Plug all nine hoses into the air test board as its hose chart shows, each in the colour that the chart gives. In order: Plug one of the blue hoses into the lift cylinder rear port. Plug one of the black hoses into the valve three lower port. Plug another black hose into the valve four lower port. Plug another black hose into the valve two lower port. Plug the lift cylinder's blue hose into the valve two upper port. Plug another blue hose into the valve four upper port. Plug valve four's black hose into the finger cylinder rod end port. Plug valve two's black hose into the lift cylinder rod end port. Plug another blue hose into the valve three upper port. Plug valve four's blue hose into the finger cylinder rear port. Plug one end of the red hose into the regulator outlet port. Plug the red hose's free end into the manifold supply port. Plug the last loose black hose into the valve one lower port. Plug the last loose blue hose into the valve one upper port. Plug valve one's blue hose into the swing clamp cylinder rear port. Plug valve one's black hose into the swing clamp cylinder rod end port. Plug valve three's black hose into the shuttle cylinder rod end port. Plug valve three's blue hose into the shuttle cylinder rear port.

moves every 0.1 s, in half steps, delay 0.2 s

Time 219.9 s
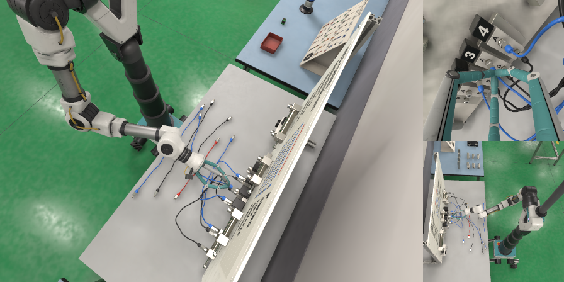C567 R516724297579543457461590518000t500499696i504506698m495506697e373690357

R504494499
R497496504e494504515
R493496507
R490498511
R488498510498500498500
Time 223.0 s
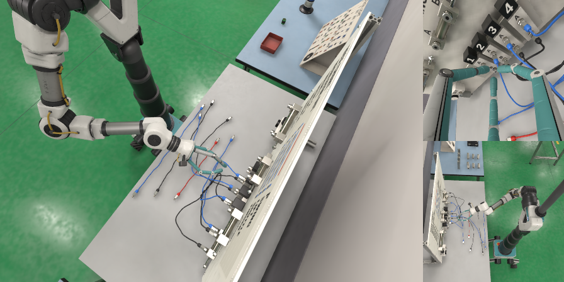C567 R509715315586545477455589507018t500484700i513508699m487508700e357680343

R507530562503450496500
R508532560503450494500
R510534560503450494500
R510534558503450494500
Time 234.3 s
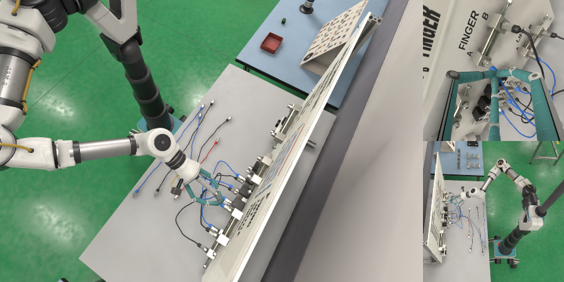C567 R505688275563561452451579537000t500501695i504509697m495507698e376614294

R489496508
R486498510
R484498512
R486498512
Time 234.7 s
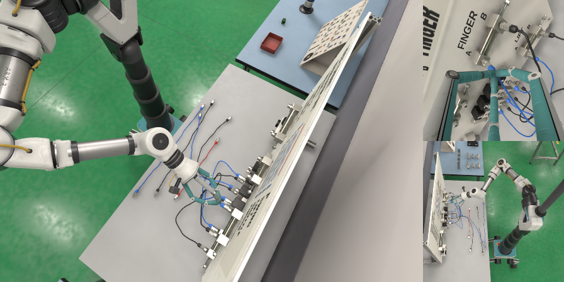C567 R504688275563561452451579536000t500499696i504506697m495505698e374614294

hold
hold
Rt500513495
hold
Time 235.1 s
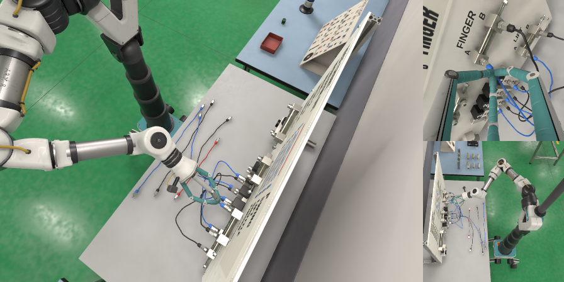C567 R503688276564560452452580536000t500497697i504504697m494502698e373615294

Rm522489489
R495496507t500511496i483489492m519490491
R495496505t500502499i493495497m509496496
R497496506t500492502i505501501m497503500
Rt500489502i509504501m492506501
Rt500491502i509505501m492507501
R500498502
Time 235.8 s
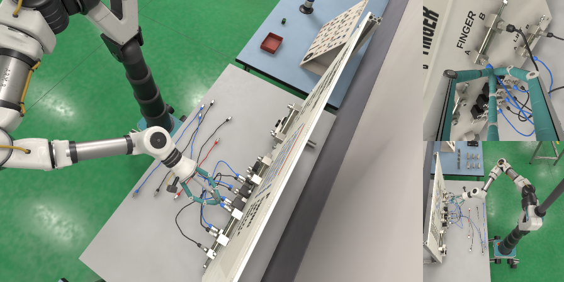C567 R502688276564560452452580536003t500492698i507504698m493503698e372615294

Ri501501500m499501500
hold
hold
hold
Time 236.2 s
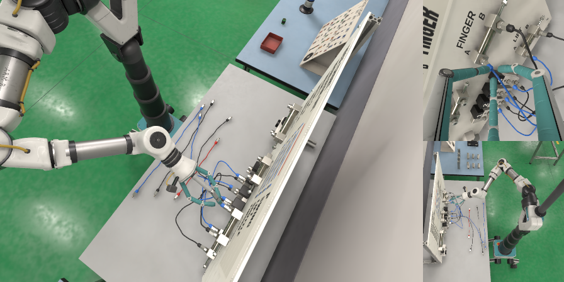C567 R502688276564560452452580536019t500485699i514508699m486508699e372615294

R493490507
R488482512e486488500
R477470521e474480500
R469462534500496500500
R462460555500488500500
R459466577500478502500
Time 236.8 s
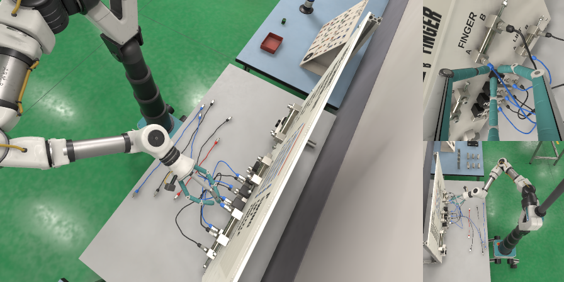C567 R501686277564560452452580536018t500485699i513508699m486508699e371613294

R459476601500466500500
R461488616500458500500
R464506626500452500500
R467520629500450500500
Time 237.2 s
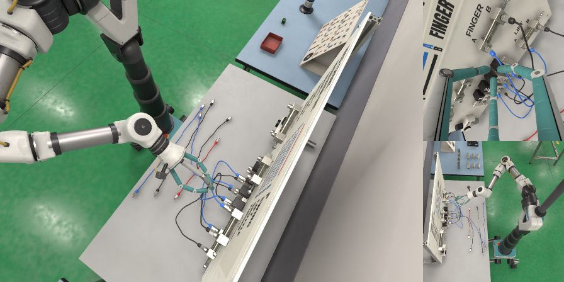C567 R495681288568560459448580531018t500485699i513508699m486508699e362610296

R474536628500450502500
R478546622502450502500
R483560615502448502500
R488572609502448500500
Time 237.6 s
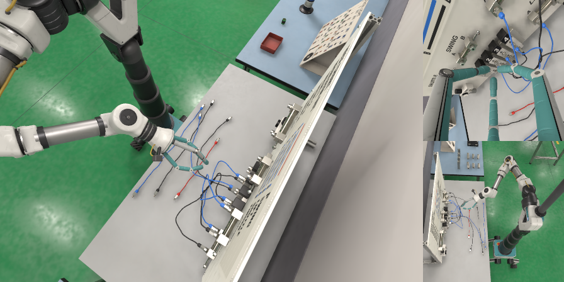C567 R490683310577560478442580516018t500485699i513508699m487508699e354611298

R494584600500448500500
R499596593500450500500
R504606581500450500500
R508614574502450502500
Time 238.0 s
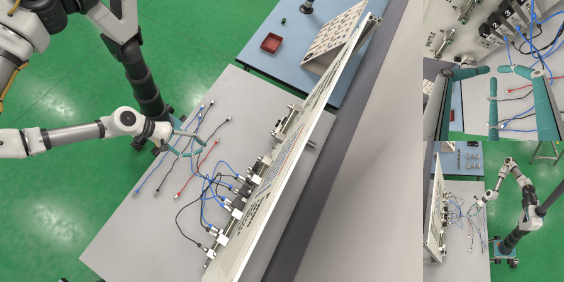C567 R488695329579561501439579499018t500485699i513508699m487508699e355615298

R511624562502450502500
R515628551502452502500
R519630537500456500500
R521626525500460500500
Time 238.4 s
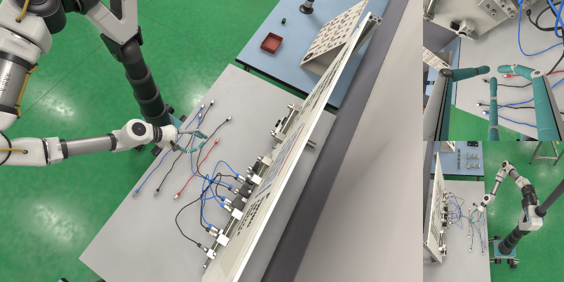C567 R489713343576561523441579482018t500485699i513508699m487508699e362625299

R522614515500468500500
R521598507500476502500
R516570504500486500500
R510546501
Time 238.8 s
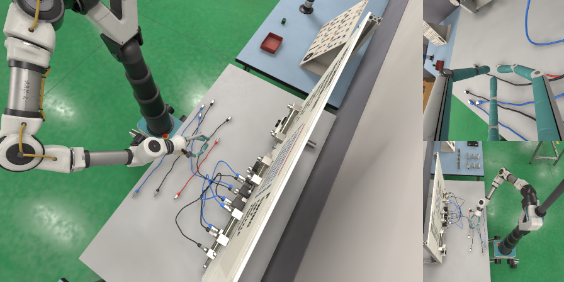C567 R492735349568561540447579469018t500485699i513508699m487508699e369642303

R504524503500498500500
hold
hold
R502498502
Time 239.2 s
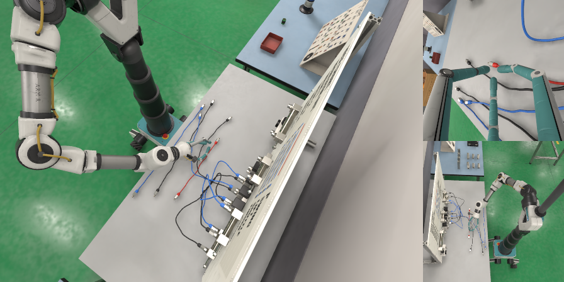C567 R494745349565561545449579466018t500485699i513508699m487508699e373649307

hold
hold
R507504507497502504500t500502500i499499500m502499500
R515512510495502507500t500508498i491495497m509494497
R524520518490504513500t500502499i498499499m502499499
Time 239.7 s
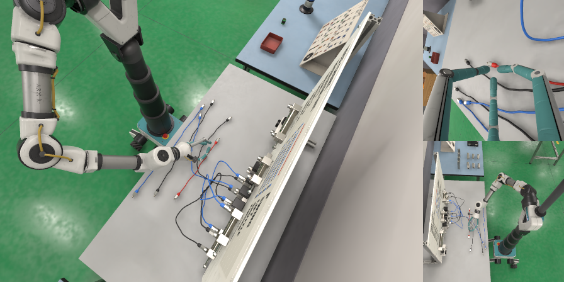C567 R495745349565561545449579466018t500485699i513508699m487508699e374650307

R529528520488506516500t500498501i501500501m499501501
R533532523488508516500
R530532518488508516500m498501501
R520528513
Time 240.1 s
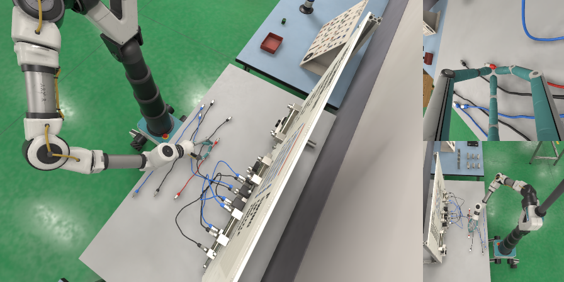C567 R498749351562567541444575464011t500488699i510506698m490506698e381648305

R511520508495502507500
R501514504
Rt500504500i498499500m502499500
R500504502t500503499i497499499m502498499
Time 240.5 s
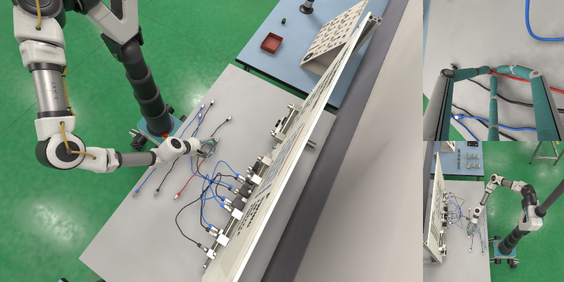C567 R501754353559573535438569462015t500486700i512507699m488507699e393645304

Rt500509496i489495496m510494496
R500504502t500515494i481490492m518490492
R499502504t500518493i478487490m522488490
Rt500514495
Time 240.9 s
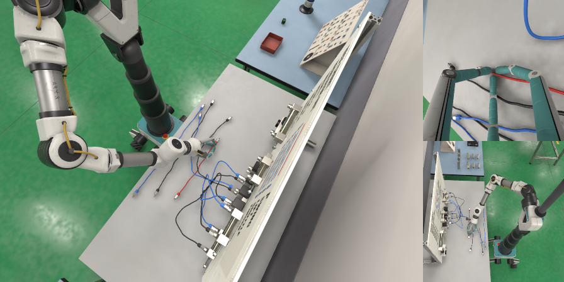C567 R501756353558573535437568462006t500491698i508505698m491504698e394645305

hold
Rm521490491
hold
hold
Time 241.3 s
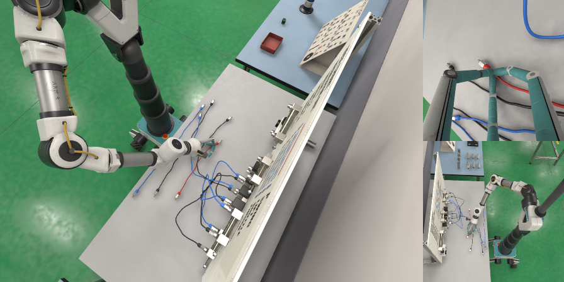C567 R501756353558573535437568462000t500495697i505503697m493502697e394646305

hold
R501494504
R505490507
R513482520500502500500
R525478536500506500500t500514495i481489491
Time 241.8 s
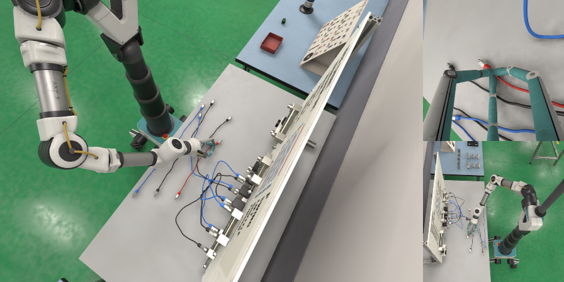C567 R501756353558573535437568462000t500495697i505503697m493502698e394646305

R542476559498510500500
R554478576498514500500
R562476586498518498500m521489490e590486517
R566472590498524498500e591492525
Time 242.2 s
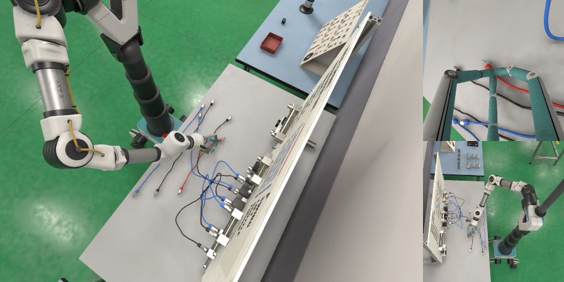C567 R506753359560573533436568464000t500496697i505503697m493502698e399643304

R566468590498530498500e592496532
R568466589498536498500e593500540
R565464580498538498500e588506545
R564464572499540496500m521489490e580512550
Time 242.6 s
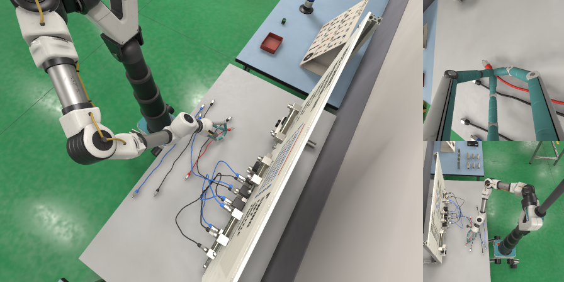C567 R518749372564572525433569473000t500496697i505503697m493502698e415641308

R560462559499544496500e571516553
R560462547499546496500e563520554
R557464539499546496500e558524557
R558464533499546496500e556526561
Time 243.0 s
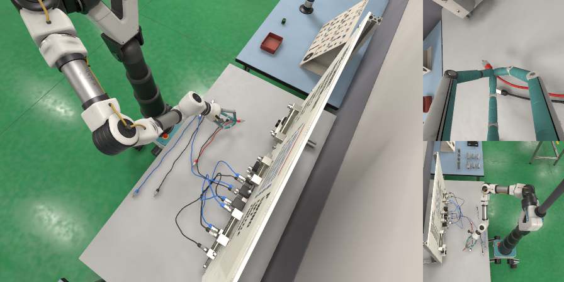C567 R529743382570571509430570489000t500496697i505503697m494502698e430642316

R557464526499546496500e552524562
R554466520499546496500e548522561
R548468507499542496500i480488490e539518552
R540472492499538496500e529512540
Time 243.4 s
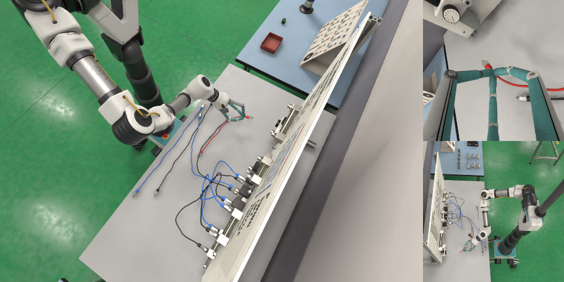C567 R539737385571570490431572507000t500496697i505503698m494502698e439646325

R534474473499532496500
R532476462499530496500
R529478454499528496500
R529480454500526498500
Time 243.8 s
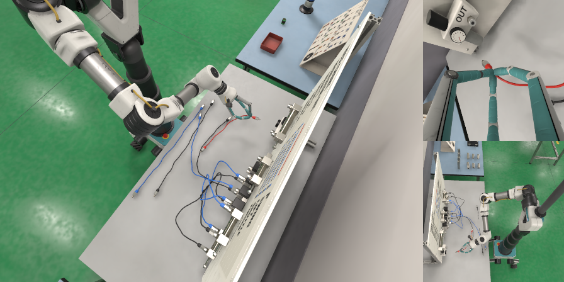C567 R545733382569568476435573521000t500496697i505503698m494502698e445648333

R527480455500526498500
R526480459500524498500
R519484468498520498500
R513488478498514498500
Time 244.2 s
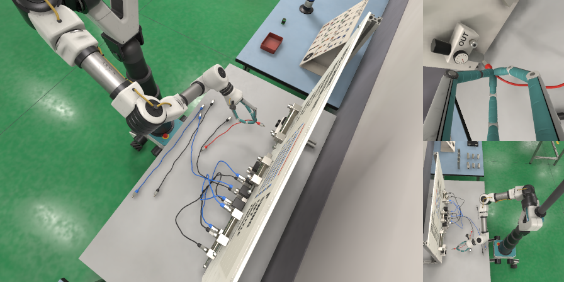C567 R550730374565567466440574531000t500496697i505503698m494502698e447648335

R508492487
hold
hold
hold
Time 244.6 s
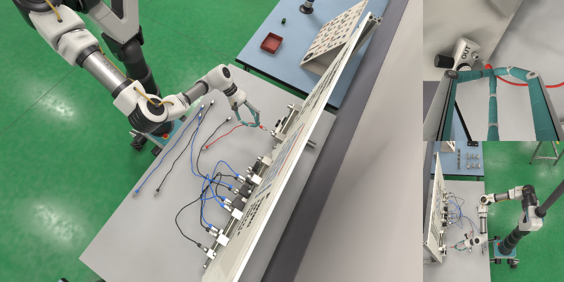C567 R552728369563567460443575535000t500496697i505503698m494502698e448648336

R499498504
hold
hold
hold
R499500504
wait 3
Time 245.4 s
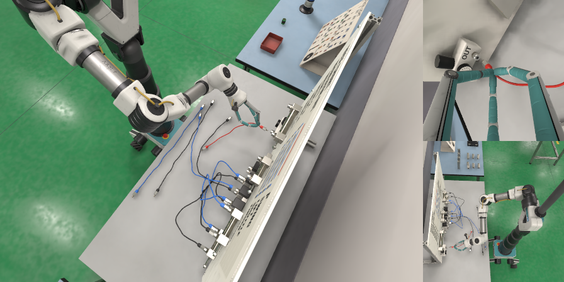C567 R552728369563566460443575535000t500496697i505503698m494502698e448648336

R504492501
R510486497
R515484494
R517486492
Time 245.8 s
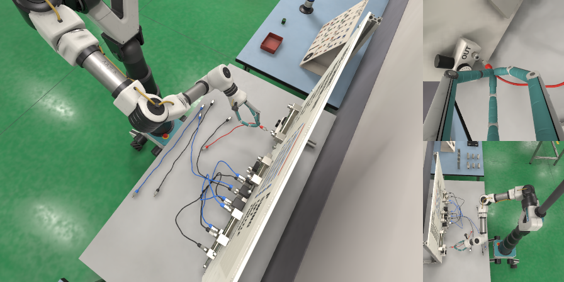C567 R552728369563567460443575535000t500496697i505503698m494502698e448648336

R517494492497502495500
R515500496494504489500
R510508501490506482500
R508510503489508480500
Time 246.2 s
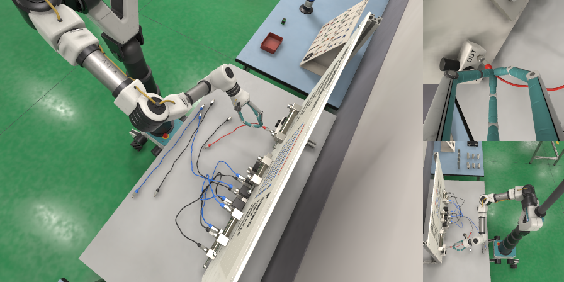C567 R555726367564566459444576535000t500496697i505503698m494502698e449647336

R506508501490506484500
hold
hold
hold
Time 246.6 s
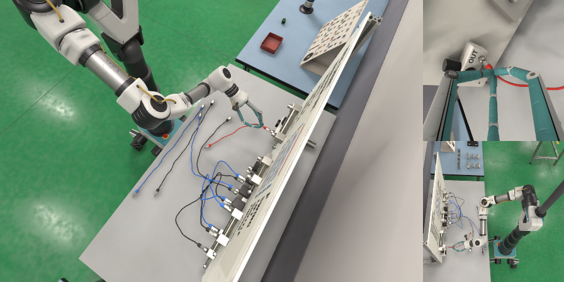C567 R556727368568557454453582532000t500497697i505503698m494503698e449651341

hold
R509498493
R514498490
R518496486
R520494485m521488490
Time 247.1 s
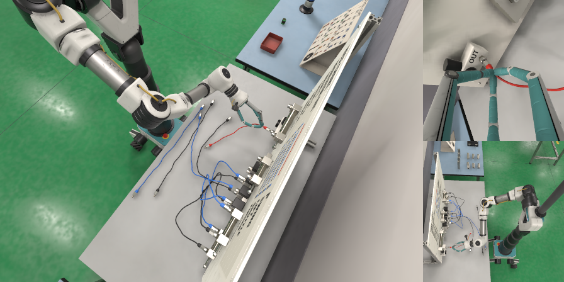C567 R556727368568556453453583532000t500497697i505504698m494503698e449652341

R523492483
R525492481
R525490477
R525490477
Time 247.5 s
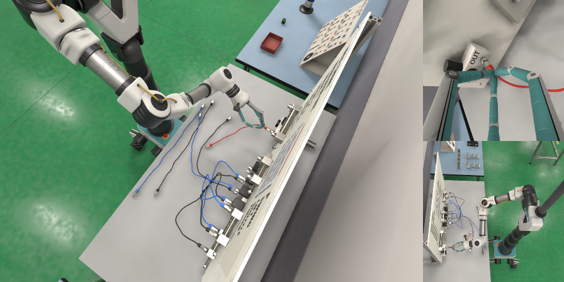C567 R558727367568557454453582532000t500498696i505505698m494504698e450651342

R522490477
hold
hold
hold
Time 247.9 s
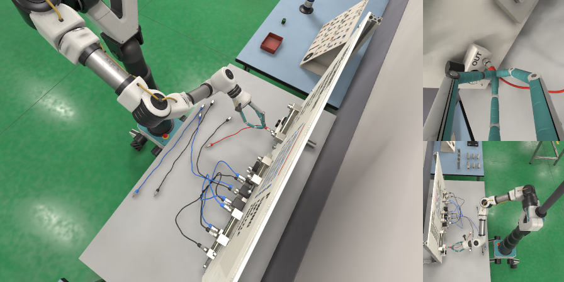C567 R559727366568557454453582532000t500501695i504508698m495507698e450651341

R519496481
R519498479
R519500479
R517502478e506494499
hold
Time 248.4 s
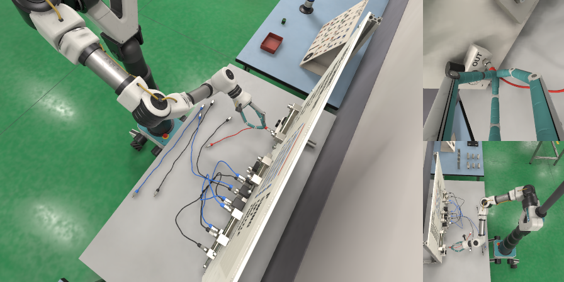C567 R560727366568557454453582532001t500501695i504509698m494508698e450651341

hold
hold
hold
R508494489
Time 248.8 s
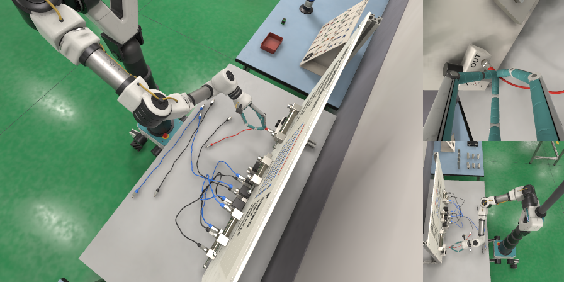C567 R560728365568557454453582532001t500501695i504509698m495508698e451650341

R503494496
R494494501
R489494506
R484494510
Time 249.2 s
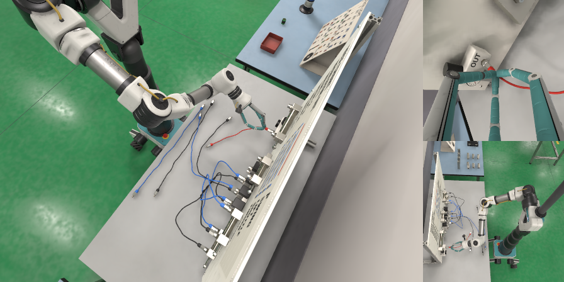C567 R560728365568557454453582532000t500501695i504509698m495508698e450650341

R484494512
R486494512
Rt500512495
hold
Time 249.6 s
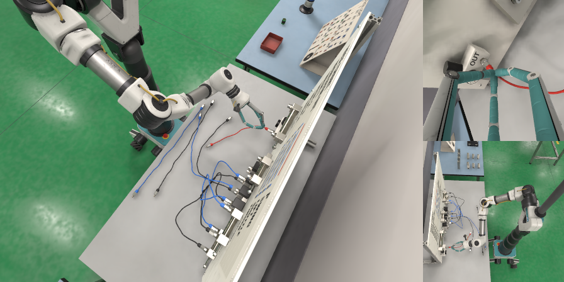C567 R558727366568556453453583532000t500498696i504505698m494504698e450651341

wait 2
R495498505t500507497i487491493m514492493
R497498506t500496501i499498499m502499499
Rt500489502i508503501m493504501
Rt500488503i509505502m492506502
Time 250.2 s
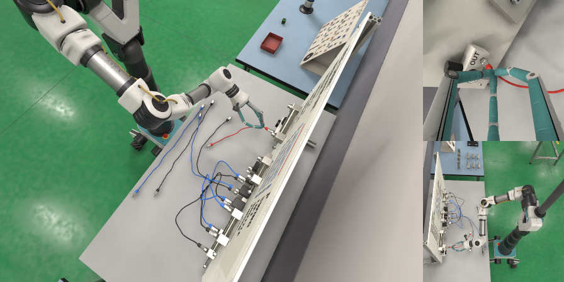C567 R557727367568556453454583532000t500497697i504504698m494503698e450651341

R497498504t500492502i508505502
Ri503502501m497502501
hold
hold
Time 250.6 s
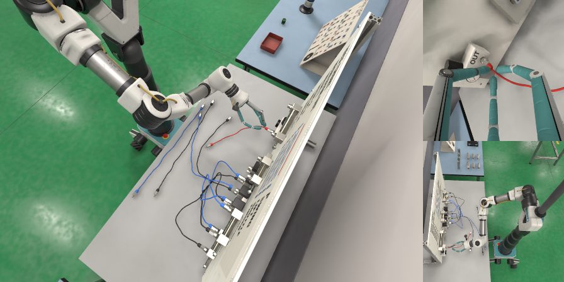C567 R557727367568556453454583532018t500485699i513508700m487508700e450651341

hold
R495492505
R489484508
R478474513500504500500
R469470518502508500500
